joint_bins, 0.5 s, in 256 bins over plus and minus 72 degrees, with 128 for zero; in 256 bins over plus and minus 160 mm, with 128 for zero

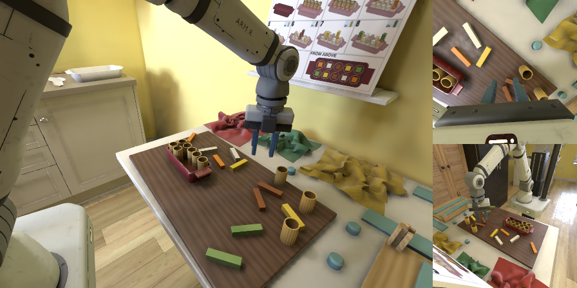R joints -2 28 91 1 61 -49, 623 18 116, 0 1 -100, 77 -64 -1, 35. Torso joints 405. Camera 285 -316 404, 43 75 -51, 87 -49 1

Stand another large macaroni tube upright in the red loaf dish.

135 138 115 128 131 121 81 128
